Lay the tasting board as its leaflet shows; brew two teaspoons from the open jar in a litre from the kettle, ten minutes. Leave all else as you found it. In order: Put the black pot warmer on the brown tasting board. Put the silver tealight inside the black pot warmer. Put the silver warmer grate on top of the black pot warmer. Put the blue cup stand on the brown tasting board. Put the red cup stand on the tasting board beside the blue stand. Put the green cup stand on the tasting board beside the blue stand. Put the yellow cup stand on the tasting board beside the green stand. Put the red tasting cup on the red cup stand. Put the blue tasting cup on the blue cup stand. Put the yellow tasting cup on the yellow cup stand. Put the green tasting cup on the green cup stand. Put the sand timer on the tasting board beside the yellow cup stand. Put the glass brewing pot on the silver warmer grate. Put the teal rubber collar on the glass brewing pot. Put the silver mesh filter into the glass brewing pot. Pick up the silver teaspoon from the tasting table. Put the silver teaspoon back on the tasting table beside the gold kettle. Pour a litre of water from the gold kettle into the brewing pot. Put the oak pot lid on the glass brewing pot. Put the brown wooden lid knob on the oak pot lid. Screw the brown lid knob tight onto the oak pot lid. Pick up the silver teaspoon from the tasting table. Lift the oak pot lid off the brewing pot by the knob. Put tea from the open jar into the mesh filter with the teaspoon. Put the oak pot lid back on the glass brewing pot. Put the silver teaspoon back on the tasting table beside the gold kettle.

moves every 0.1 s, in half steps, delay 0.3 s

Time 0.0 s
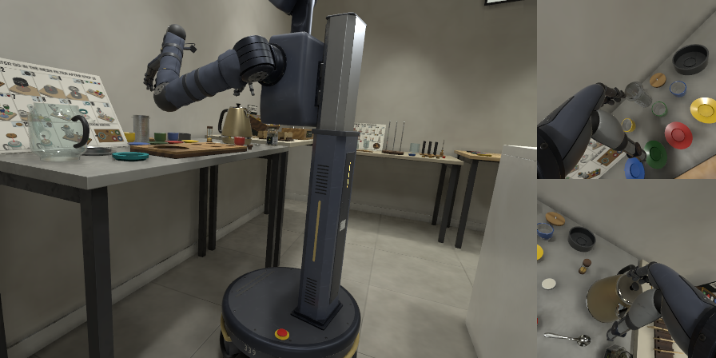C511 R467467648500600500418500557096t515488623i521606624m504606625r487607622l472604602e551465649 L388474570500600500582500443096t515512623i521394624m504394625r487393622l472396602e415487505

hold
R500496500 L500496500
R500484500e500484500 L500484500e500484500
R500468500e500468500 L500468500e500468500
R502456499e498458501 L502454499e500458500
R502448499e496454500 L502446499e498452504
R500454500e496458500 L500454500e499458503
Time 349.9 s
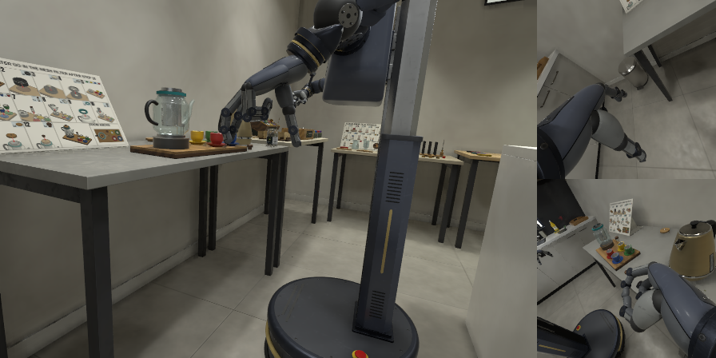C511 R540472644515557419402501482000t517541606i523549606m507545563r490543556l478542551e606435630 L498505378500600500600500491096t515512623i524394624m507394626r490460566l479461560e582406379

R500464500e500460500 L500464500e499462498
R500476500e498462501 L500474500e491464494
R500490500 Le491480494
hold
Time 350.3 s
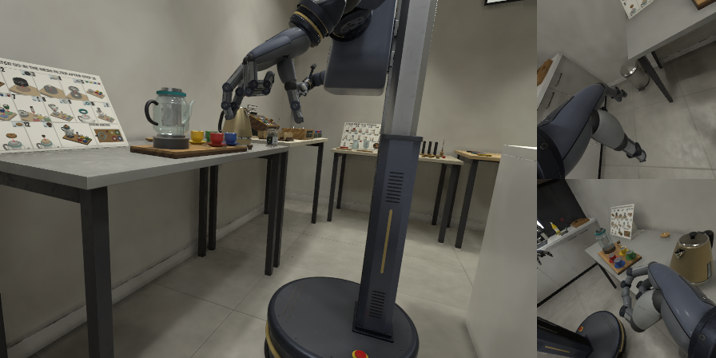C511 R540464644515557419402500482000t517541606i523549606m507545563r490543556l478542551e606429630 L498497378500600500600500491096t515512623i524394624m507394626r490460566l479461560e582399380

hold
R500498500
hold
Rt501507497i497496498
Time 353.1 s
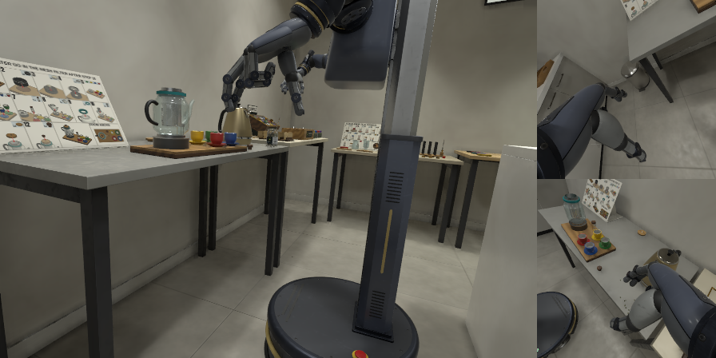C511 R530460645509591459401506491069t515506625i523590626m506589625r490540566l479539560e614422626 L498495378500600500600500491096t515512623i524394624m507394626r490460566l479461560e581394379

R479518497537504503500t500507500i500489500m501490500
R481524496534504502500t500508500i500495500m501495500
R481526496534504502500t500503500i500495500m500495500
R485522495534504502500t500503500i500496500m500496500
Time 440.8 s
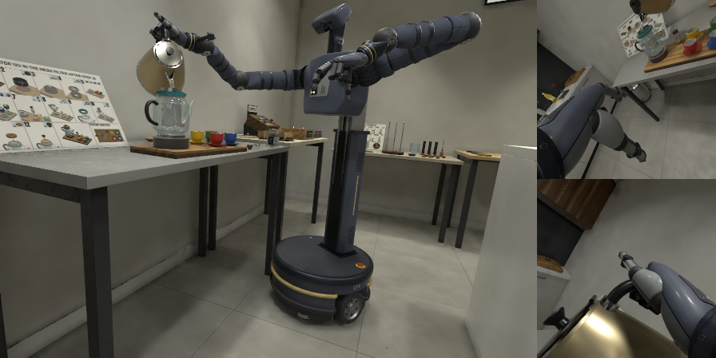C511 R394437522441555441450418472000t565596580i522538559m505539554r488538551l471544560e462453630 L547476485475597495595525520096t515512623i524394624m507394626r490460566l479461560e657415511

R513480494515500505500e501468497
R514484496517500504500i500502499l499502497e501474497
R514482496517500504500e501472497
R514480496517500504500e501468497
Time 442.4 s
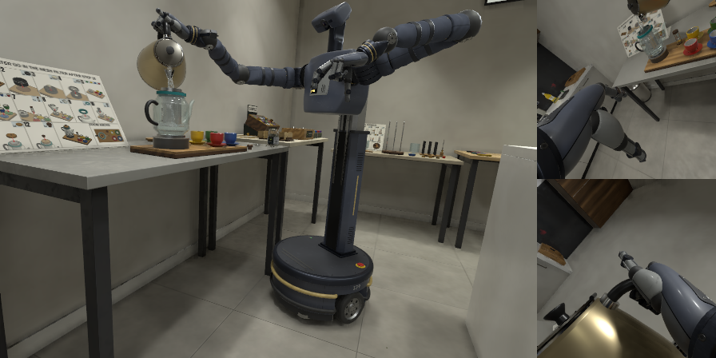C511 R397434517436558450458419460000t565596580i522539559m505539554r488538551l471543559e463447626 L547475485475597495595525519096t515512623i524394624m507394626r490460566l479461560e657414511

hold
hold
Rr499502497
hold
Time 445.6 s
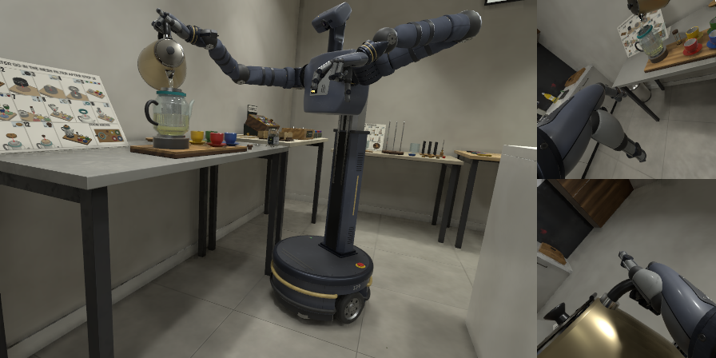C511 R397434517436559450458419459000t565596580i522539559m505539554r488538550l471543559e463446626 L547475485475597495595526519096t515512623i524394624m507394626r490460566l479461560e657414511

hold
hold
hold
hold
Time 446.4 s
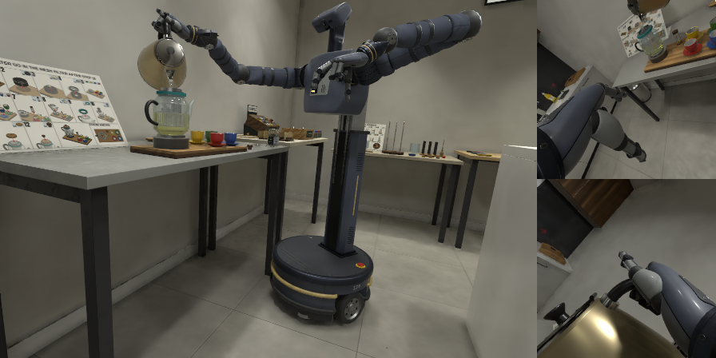C511 R397434517436559450458419459000t565596580i522539559m505539554r488538550l471543559e463446626 L547475485475597495595526519096t515512623i524394624m507394626r490460566l479461560e657414511

hold
hold
hold
hold
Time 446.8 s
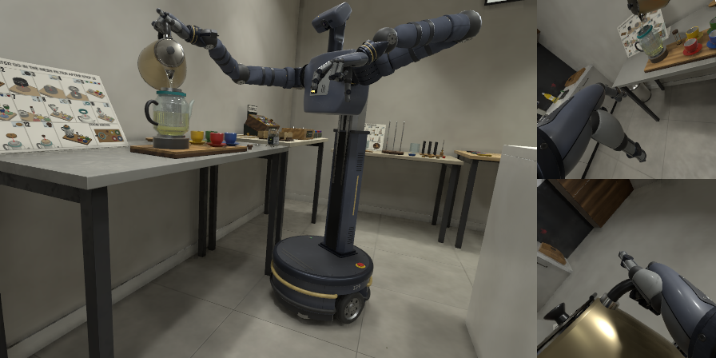C511 R397434517436559450458419459000t565596580i522539559m505539554r488538550l471543559e463446626 L547475485475597495595526519096t515512623i524394624m507394626r490460566l479461560e657414511

hold
hold
hold
R507490503507500500500
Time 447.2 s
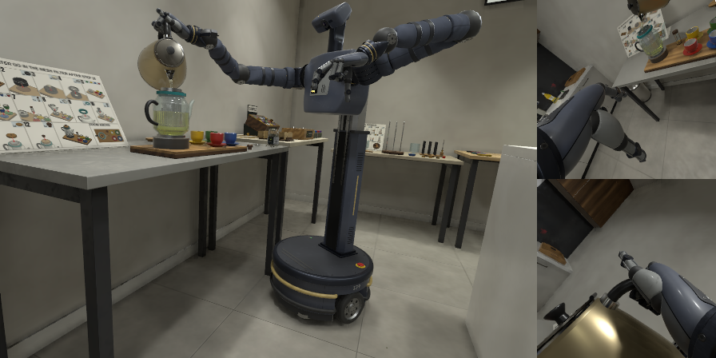C511 R397434517436559450458419459000t565596580i522539559m505539554r488538550l471543559e463446626 L547475485475597495595526519096t515512623i524394624m507394626r490460566l479461560e657414511

hold
hold
hold
hold
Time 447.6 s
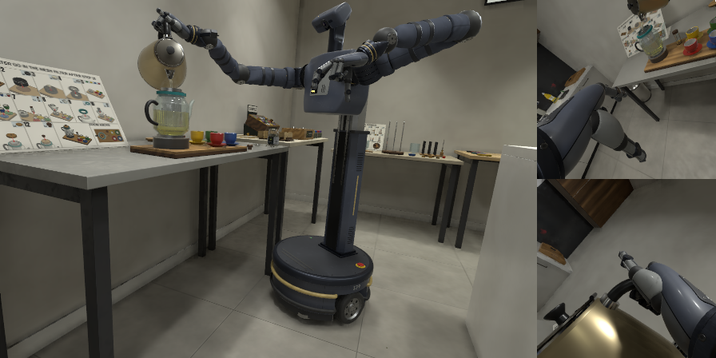C511 R397434517436558450458419459000t565596580i522539559m505539554r488538550l471543559e463446626 L547475485475597495595526519096t515512623i524394624m507394626r490460566l479461560e657414511

hold
hold
hold
hold
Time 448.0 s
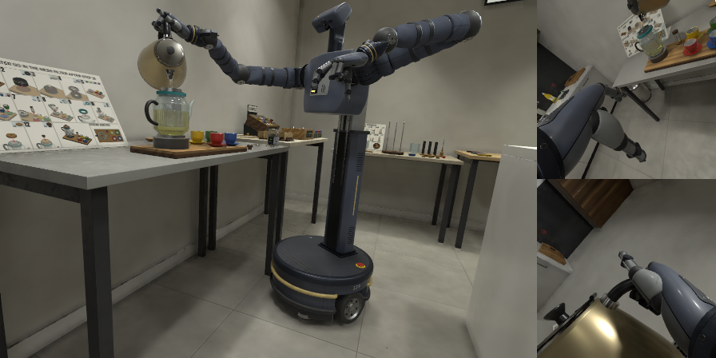C511 R397434517436558450458419459000t565596580i522539559m505539554r488538550l471543559e463446626 L547475485475597495595526519096t515512623i524394624m507394626r490460566l479461560e657414511

hold
hold
hold
hold
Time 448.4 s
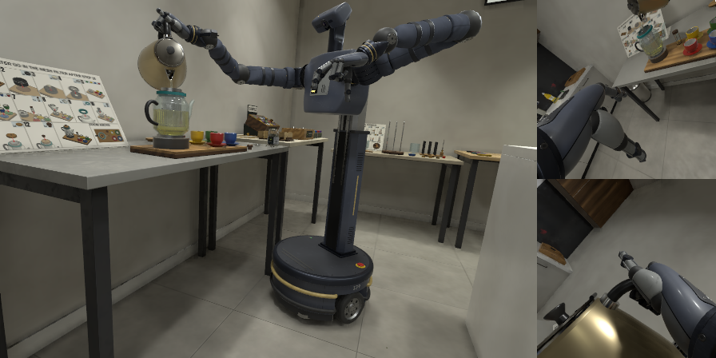C511 R397434517436558450458419459000t565596580i522539559m505539554r488538550l471543559e463446626 L547475485475597495595526519096t515512623i524394624m507394626r490460566l479461560e657414511

hold
hold
hold
hold
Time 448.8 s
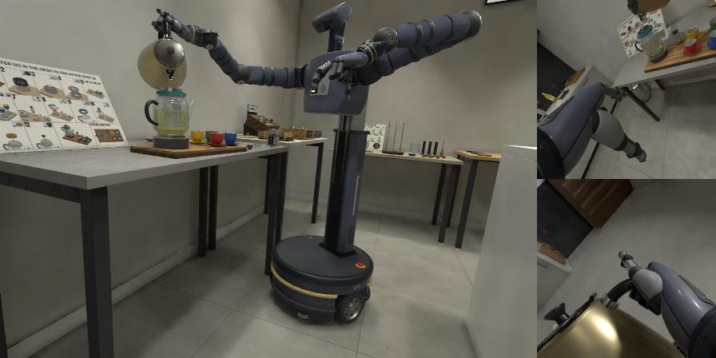C511 R397434517436558450458419459000t565596580i522539559m505539554r488538550l471543559e463446626 L547475485475597495595526519096t515512623i524394624m507394626r490460566l479461560e657414511

hold
R506492501
R507492500510500501500
R508492497512498504500
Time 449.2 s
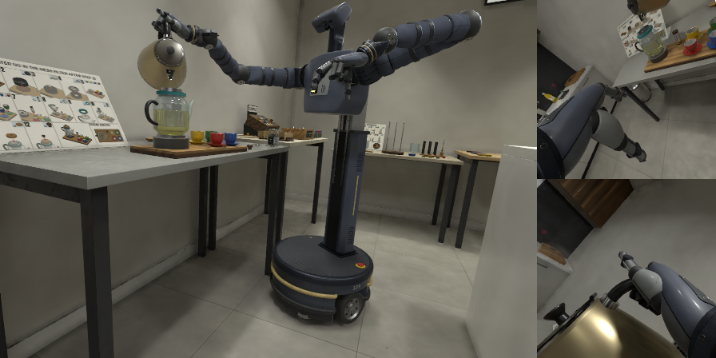C511 R397434517436558450458419459000t565596580i522539559m505539554r488538550l471543559e463446626 L547475485475597495595526519096t515512623i524394624m507394626r490460566l479461560e657414511

R508492497512498504500
R508490497514500503500
R510490496514500503500
R510490496514500503500
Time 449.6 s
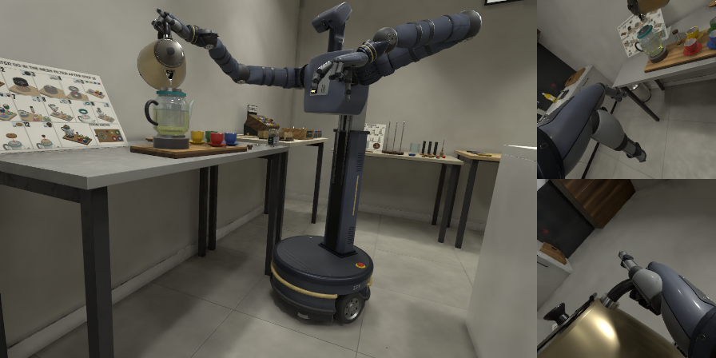C511 R398434516435558451460419457000t565596580i522539559m505539554r488538550l471543559e463446626 L547475485475597495595526519096t515512623i524394624m507394626r490460566l479461560e657414511

R512490497514500503500
R511490498
R509490499510500501500
hold
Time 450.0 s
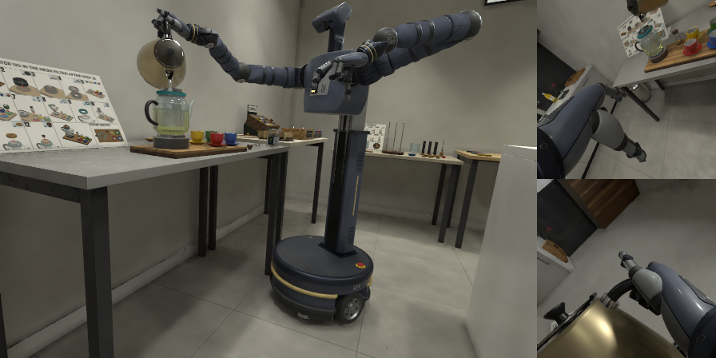C511 R398434515434559453462420454000t565596580i522539559m505539554r488538550l471543559e464445624 L547475485475597495595526519096t515512623i524394624m507394626r490460566l479461560e657414511

hold
hold
hold
hold
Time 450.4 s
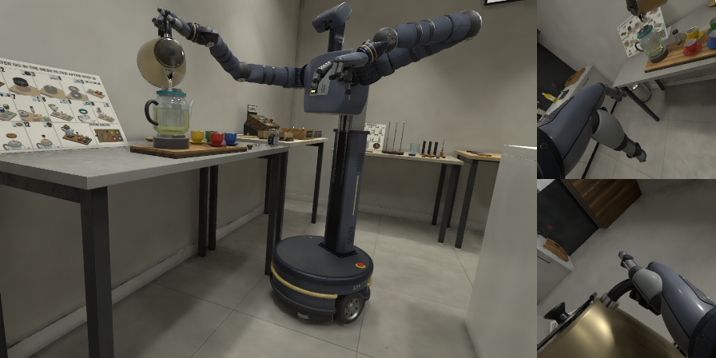C511 R399433515434559454462421452000t565596580i522539559m505539554r488538550l471543559e464444624 L547475485475597495595526519096t515512623i524394624m507394626r490460566l479461560e657414511

hold
hold
hold
hold
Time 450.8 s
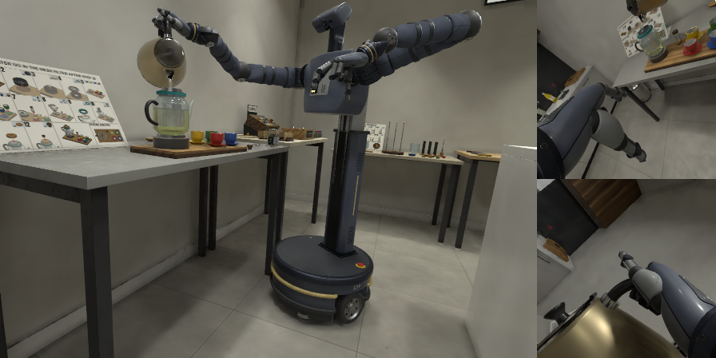C511 R399433515434559454462421452000t565596580i522539559m505539554r488538550l471543559e464444624 L547475485475597495595526519096t515512623i524394624m507394626r490460566l479461560e657414511

hold
hold
hold
hold
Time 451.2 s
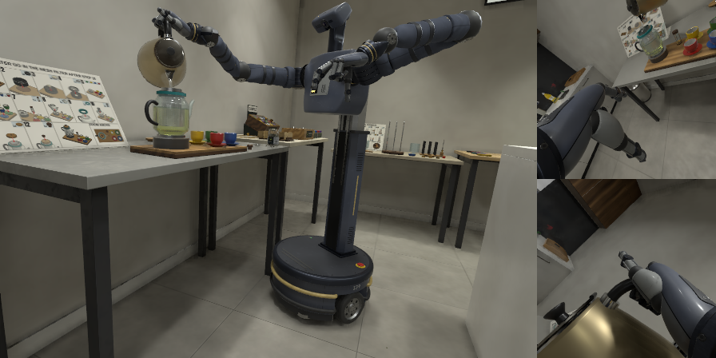C511 R399433515434559454462421452000t565596580i522539559m505539554r488538550l471543559e464444624 L547475485475597495595526519096t515512623i524394624m507394626r490460566l479461560e657414511

hold
hold
hold
hold
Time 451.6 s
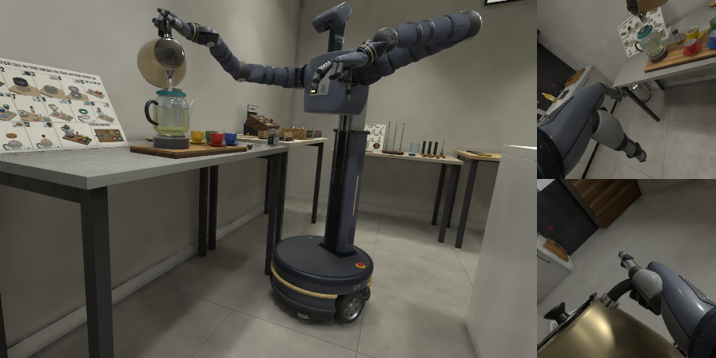C511 R399433515434559454462421452000t565596580i522539559m505539554r488538550l471543559e464444624 L547475485475597495595526519096t515512623i524394624m507394626r490460566l479461560e657414511

hold
hold
hold
hold
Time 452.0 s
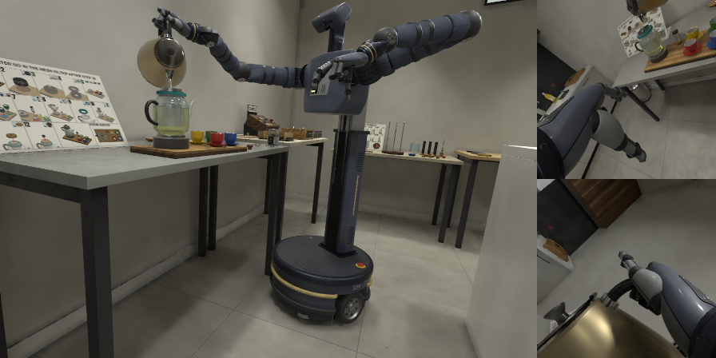C511 R399433515434559454462421452000t565596580i522539559m505539554r488538550l471543559e464444624 L547475485475597495595526519096t515512623i524394624m507394626r490460566l479461560e657414511

hold
hold
hold
hold
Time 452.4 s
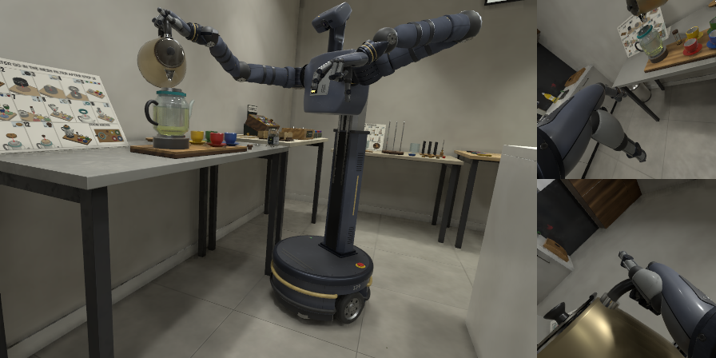C511 R399433515434559454462421452000t565596580i522539559m505539554r488538550l471543559e464444624 L547475485475597495595526519096t515512623i524394624m507394626r490460566l479461560e657414511

hold
hold
hold
hold
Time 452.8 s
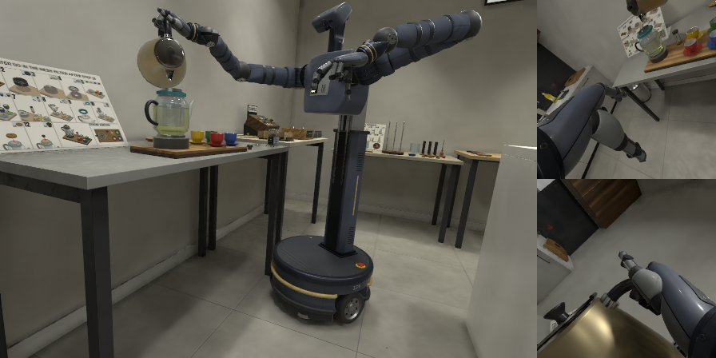C511 R399433515434559454462421452000t565596580i522539559m505539554r488538550l471543559e464444624 L547475485475597495595526519096t515512623i524394624m507394626r490460566l479461560e657414511

hold
hold
hold
hold
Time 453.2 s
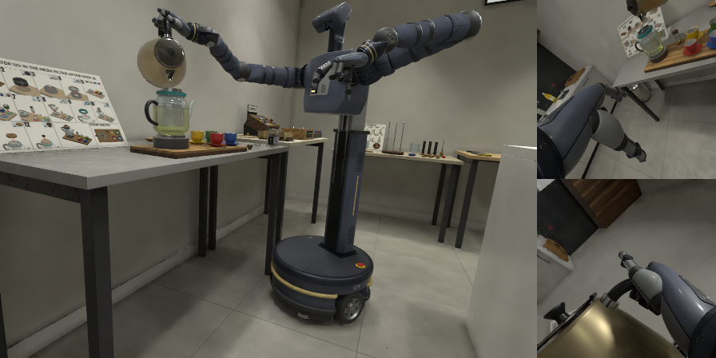C511 R399433515434559454462421452000t565596580i522539559m505539554r488538550l471543559e464444624 L547475485475597495595526519096t515512623i524394624m507394626r490460566l479461560e657414511

hold
R507494503508500502500
R506494501
R507496500509502504500
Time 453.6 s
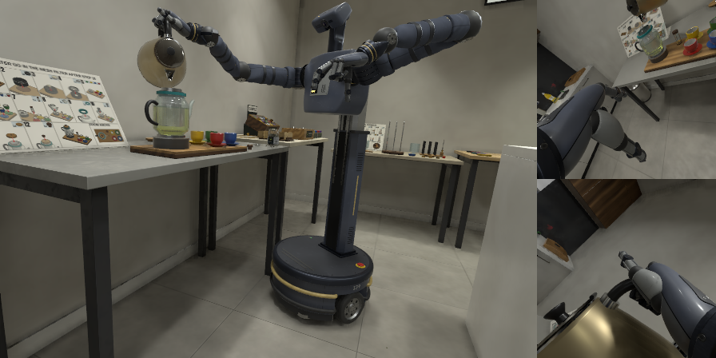C511 R399433515434559454462421452000t565596580i522539559m505539554r488538550l471543559e464444624 L547475485475597495595526519096t515512623i524394624m507394626r490460566l479461560e657414511

R508494497
R508494497511500503500
hold
R507490503i500502498
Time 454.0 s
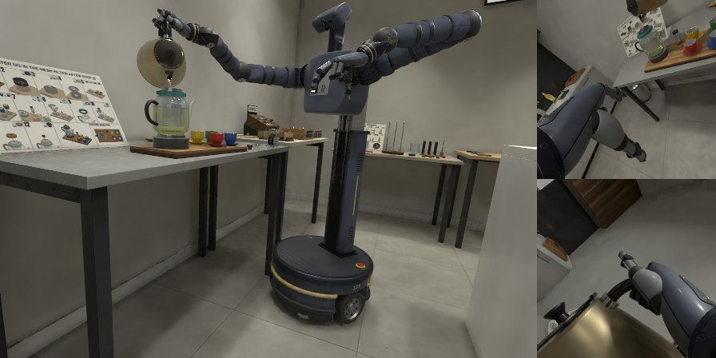C511 R399434514432558455463420452000t565596580i522539559m505539554r488538550l471543559e464444623 L547475485475597495595526519096t515512623i524394624m507394626r490460566l479461560e657414511

hold
hold
hold
hold
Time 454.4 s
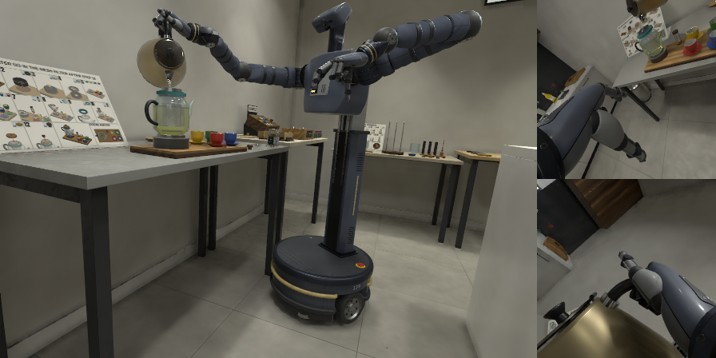C511 R399434514432558456464421451000t565596580i522539559m505539554r488538550l471543559e464444623 L547475485475597495595526519096t515512623i524394624m507394626r490460566l479461560e657414511

hold
hold
hold
hold
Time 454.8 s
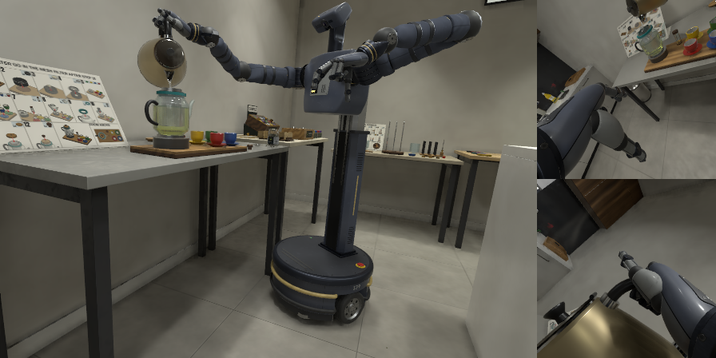C511 R399434514432558456464421451000t565596580i522539559m505539554r488538550l471543559e464444623 L547475485475597495595526519096t515512623i524394624m507394626r490460566l479461560e657414511

hold
hold
hold
hold
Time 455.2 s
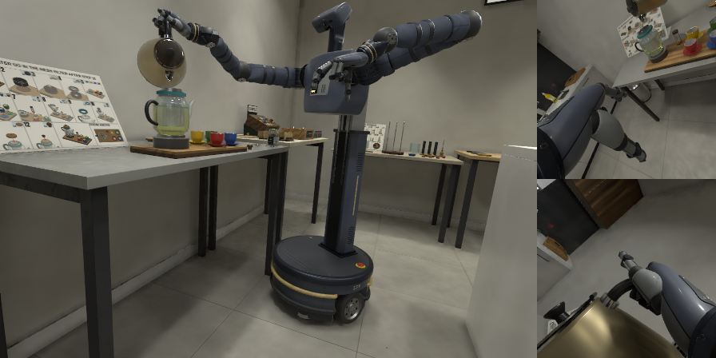C511 R399434514432558456464421451000t565596580i522539559m505539554r488538550l471543559e464444623 L547475485475597495595526519096t515512623i524394624m507394626r490460566l479461560e657414511

hold
hold
hold
hold
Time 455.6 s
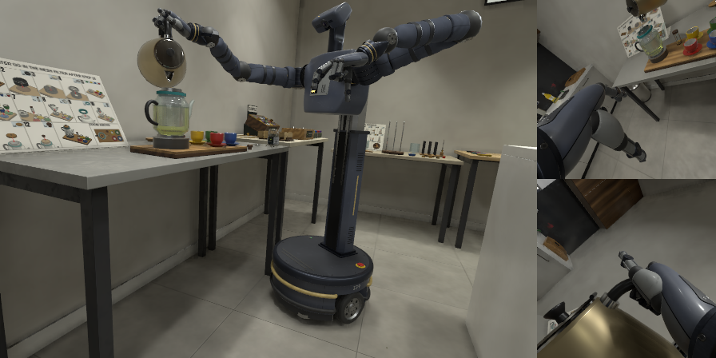C511 R399434514432558456464421451000t565596580i522539559m505539554r488538550l471543559e464444623 L547475485475597495595526519096t515512623i524394624m507394626r490460566l479461560e657414511

hold
hold
hold
R504494510503500498500
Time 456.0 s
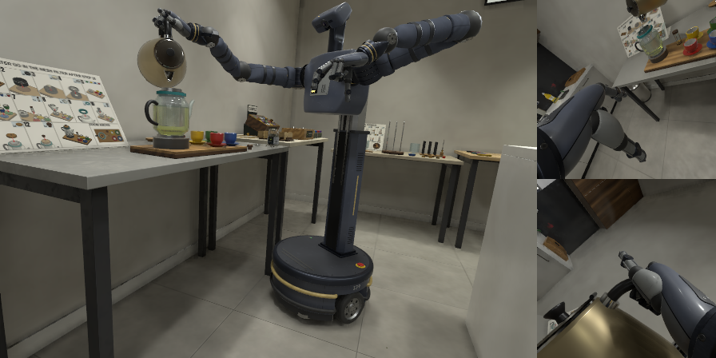C511 R399434514432558456464421451000t565596580i522539559m505539554r488538550l471543559e464444623 L547475485475597495595526519096t515512623i524394624m507394626r490460566l479461560e657414511

R499496517497500495500
R493502526487500491500
R490504532479498489500
R484508538475498487500
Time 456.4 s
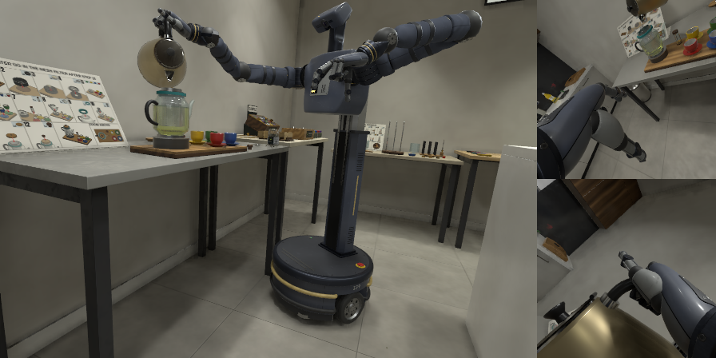C511 R399434515433558453462420454000t565596580i522539559m505539554r488538550l471543559e464445624 L547475485475597495595526519096t515512623i524394624m507394626r490460566l479461560e657414511

R484508538473498487500e499552529
R486508537473500487500e503554524
R489508535473500484500e506546520
R488508534473500484500e507540519
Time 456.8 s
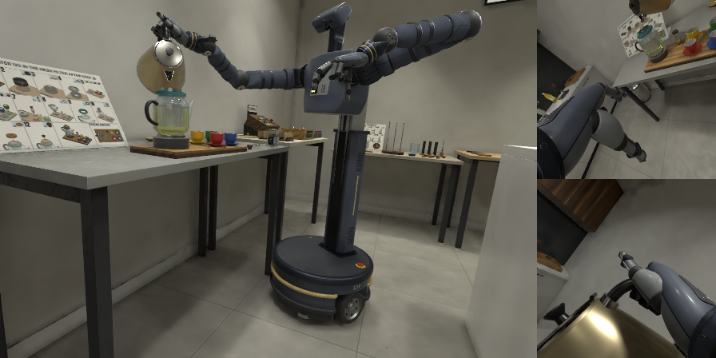C511 R395436521438553442456415470000t565596580i522539559m505539554r488538550l471543559e462453629 L547475485475597495595526519096t515512623i524394624m507394626r490460566l479461560e657414511

R488510534473500484500e508536516
R486510535472500482500e510536515
R485508536472502482500e513536513
R488506534472502482500e515536505
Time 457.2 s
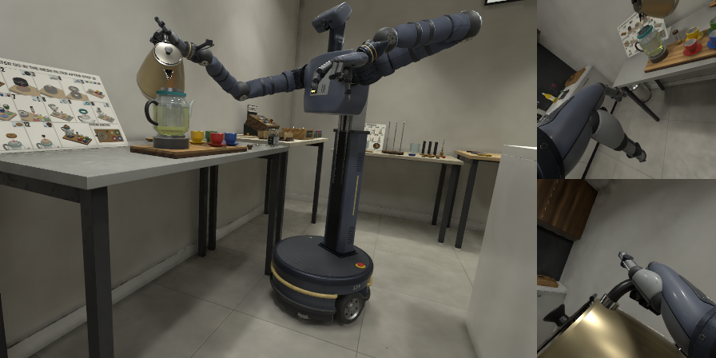C511 R391440529445543428445417493000t565595580i522539559m505539554r488538550l471543559e465468633 L547475485475597495595526519096t515512623i524394624m507394626r490460566l479461560e657414511

R489506531472500482500e515532502
R489504531469500481500e515528505
R486504535469502481500e517528504
R487502539469500481500l500501498e519530500
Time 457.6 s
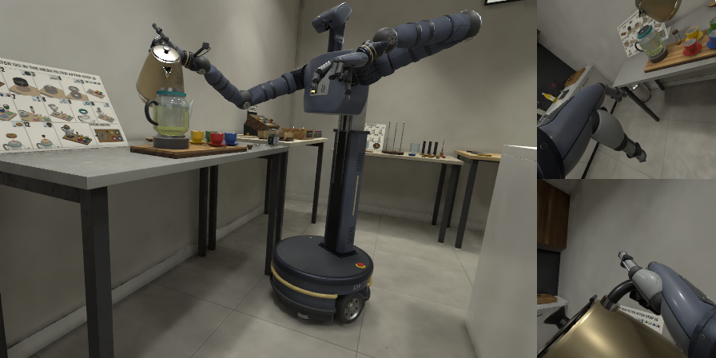C511 R387443536450531419435425512000t565595580i522539559m505539554r488538550l471544559e469478634 L547475485475597495595526519096t515512623i524394624m507394626r490460566l479461560e657414511

R489502542471498480500e514526508
R500500552474494481500e503522538
R512498561478488481500e491516572
R524496575485478484500e479502613
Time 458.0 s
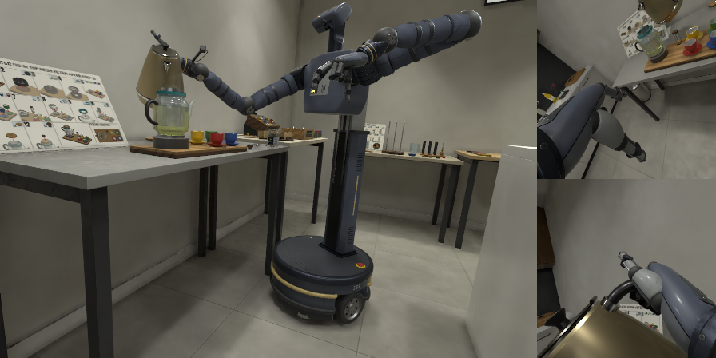C511 R384445544453517413426439528000t565595580i522538559m505539554r488538550l471544558e473485634 L547475485475597495595526519096t515512623i524394624m507394626r490460566l479461560e657414511

R536496579490470485500e474482642
R541498580493466485500e479468650
R546498577495464484500e486456643
R546498577495466484500e496446637
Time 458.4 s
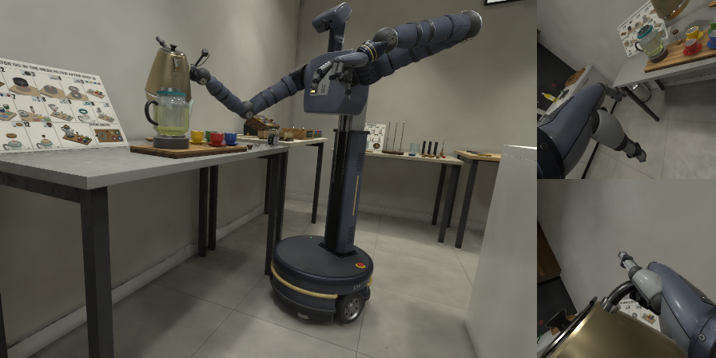C511 R387445556465510407418449525000t565595580i522538559m505539554r488538550l471544558e471488647 L547475485475597495595526519096t515512623i524394624m507394626r490460566l479461560e657414511

R546496577495466484500e504438627
R543498579495466484500e510432617
R543496584492464484500e499348626
R548498595491460482500e523418611
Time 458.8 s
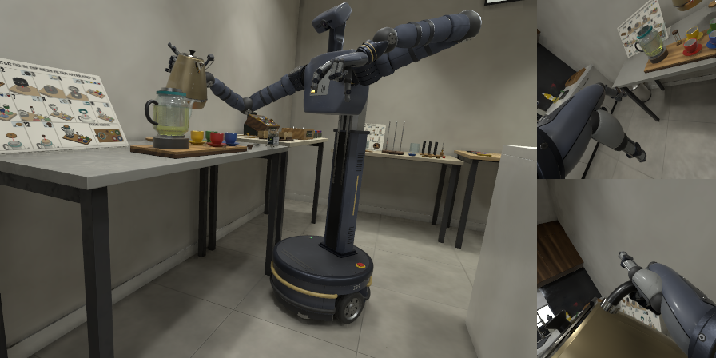C511 R399446575493508401409458503000t565595580i522537559m505539554r488538550l471544558e469479682 L547475485475597495595526519096t515512623i524394624m507394626r490460566l479461560e657414511

R547506619491460478500e542452601
R562530624496448474500e547454598
R565538627499444472500e546446592
R552536605501458476500l500501498e535456563
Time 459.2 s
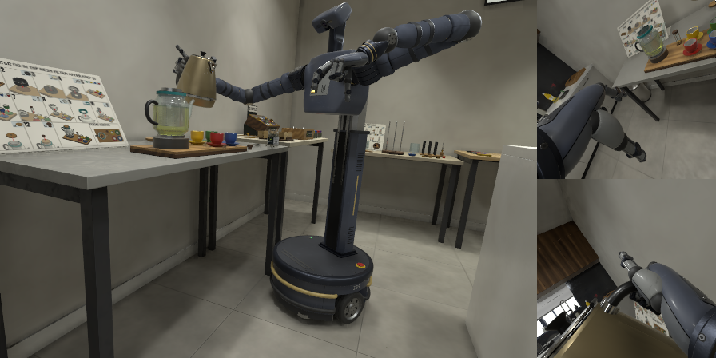C511 R405444586509500400409460492000t565595580i522537559m505538554r488538550l471544558e471467697 L547475485475597495595526520096t515512623i524394624m507394626r490460566l479461560e657414511

R537522585498472485500t497501500e527468542
R532526574499488491500e531472542
R530530573500502493500t499500500e539470547
R529534576501506494500e537460543
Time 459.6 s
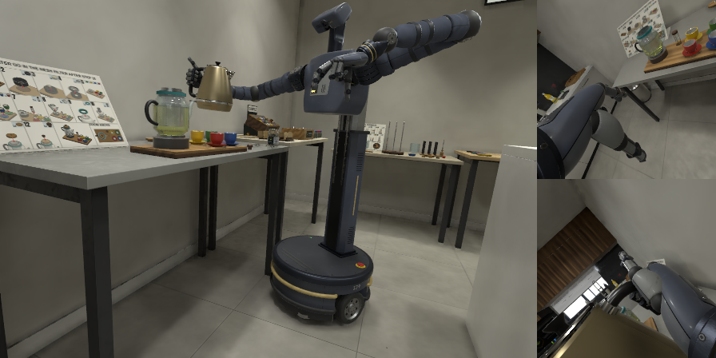C511 R417452610540495408411471463000t564596580i522537559m505539554r488538550l471544558e480459713 L547475486475597495595526519096t515512623i524394624m507394626r490460566l479461560e657414511

R528538579500508496500e531456535
R526542576501510497500e527454528
R524546572502510496500t496502499e521460518
R521548572503508493500t494503499e514468510 Le501500497
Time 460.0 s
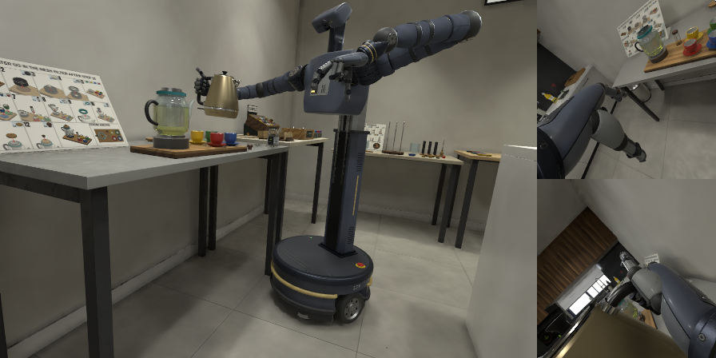C511 R423459624537494407411472466000t563596580i522537559m505538554r488538550l471544558e487454720 L547475485475597495595526519096t515512623i524394624m507394626r490460566l479461560e657414511

R520548573503508493500t494503499e509474506
R518544578502510496500t495502499e507480507
R522552576502510496500e502490503
R520546570501508494500e498494501
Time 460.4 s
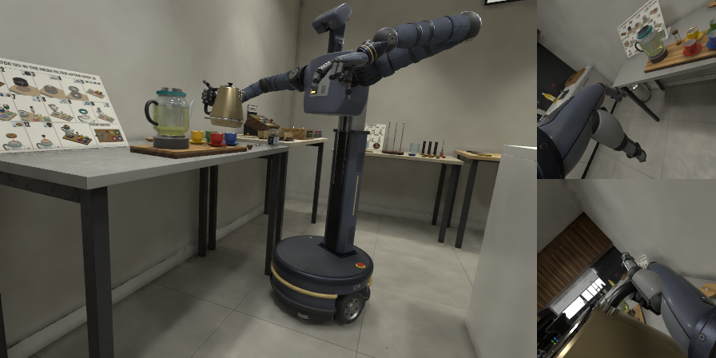C511 R428471641531494405408471472000t558598579i522537559m505538554r488538550l471544558e493444726 L547475485475597495595526519096t515512623i524394624m507394626r490460566l479461560e657414511

R519544564503508493500e496500500
R514532548504508495500e494504499
R510518531e494506499
R506506513501502494500e495508496 Le499496498
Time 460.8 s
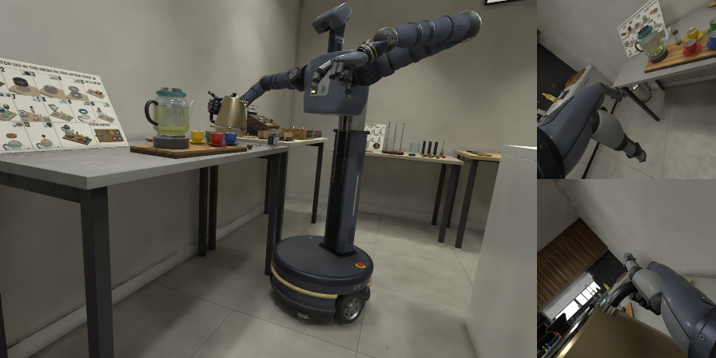C511 R432483657525494403407471478000t555599578i521537559m505538554r488538550l471544558e495442727 L547475485475597495595526519096t515512623i524394624m507394626r490460566l479461560e657414511

Re495508496
hold
R503496501502500492500
R503492501497500492500
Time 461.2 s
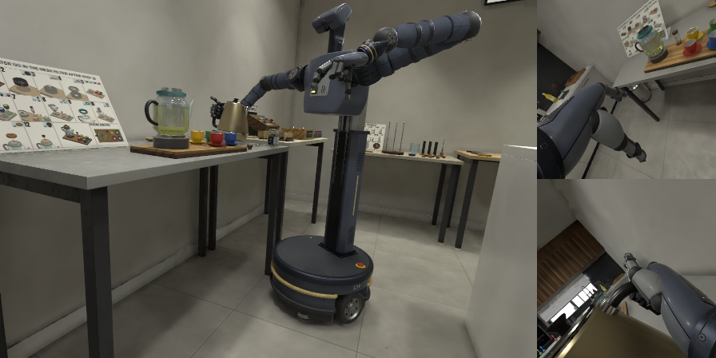C511 R432486661523493403407470480000t555599578i521537559m505538554r488538550l471544558e495443727 L547475485475597495595526519096t515512623i524394624m507394626r490460566l479461560e657414511

hold
R502496499498500494500
hold
R502496499500500493500
